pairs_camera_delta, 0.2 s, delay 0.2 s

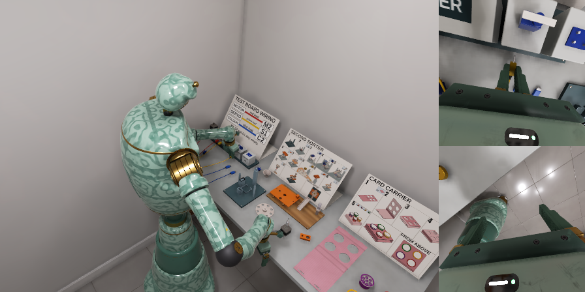R 179 493 1370, -2 78 63, 33 60 -73, 110. L 81 63 1921, 13 69 71, 63 50 -60, 12. Base. Camera 1300, 2 -78 -63

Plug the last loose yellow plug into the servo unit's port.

R: position x=+0 y=+0 z=+0 | L: position x=+6 y=+0 z=+3 rotation rx=+0.1 ry=+0.1 rz=-0.2 grip=-12 | base forward=+0 left=+0 turn_left=+0.0
